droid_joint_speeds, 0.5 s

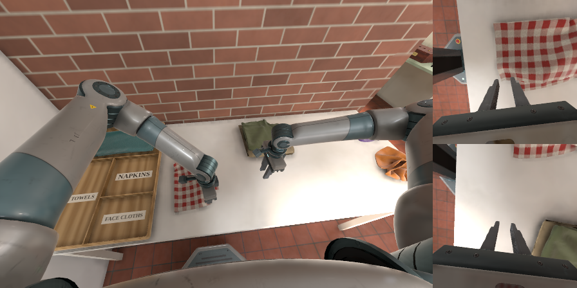R joints 81 53 -113 122 68 -68 -18, 466 -278 913, 0 0 -100, 100 4 0, 32. L joints 87 5 -130 115 67 -56 -143, 398 -3 864, 0 0 -100, 99 15 0, 33. Torso joints 854. Base. Head -7 51. Camera 132 -11 1574, 63 -7 -78, -11 -99 0

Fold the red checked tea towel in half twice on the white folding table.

[0.00, 0.00, 0.00, 0.00, 0.00, 0.00, 0.00, 0.75, -0.15, -0.03, -0.06, -0.15, -0.10, 0.04, 0.02, 0.74, 0.000, 0.000, 0.000, 0.000, 0.00, 0.00]
